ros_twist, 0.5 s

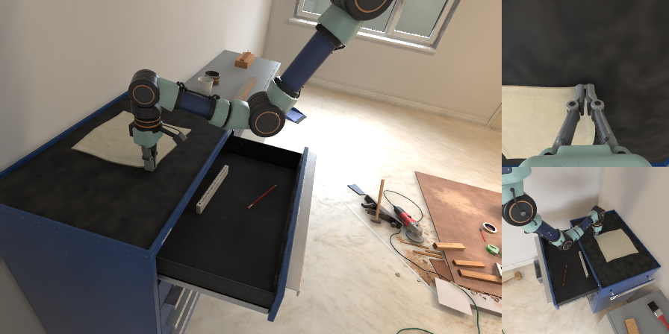R 425 175 977, 1 0 -100, 0 100 0, 3. Camera 60 784 1532, 10 -79 -61, -96 -24 15

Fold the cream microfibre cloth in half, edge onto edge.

twist: {linear: {x: 0.059, y: -0.065, z: 0.126}, angular: {x: 0.00, y: -0.11, z: 0.00}}
gripper: {position: 0.000}
